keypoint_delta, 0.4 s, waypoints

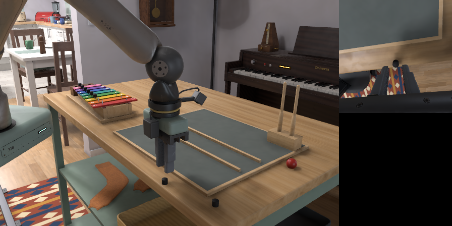R -11 335 623, 0 100 1, 55 1 -83, 24. Base. Camera 1186, 0 32 95, 100 0 0

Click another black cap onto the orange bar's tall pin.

R498534499501501497501500497 B500500500
